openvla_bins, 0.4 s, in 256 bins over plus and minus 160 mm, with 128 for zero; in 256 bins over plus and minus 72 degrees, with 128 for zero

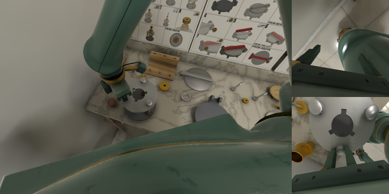R -90 -7 436, 2 44 90, 50 77 -39, 24. L -240 453 761, 0 44 90, 97 -23 11, 110. Base. Head -15 64. Camera 1351, 0 -44 -90

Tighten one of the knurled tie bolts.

128 128 129 128 128 128 89 128 128 128 128 128 128 255 128 128 128 128 128
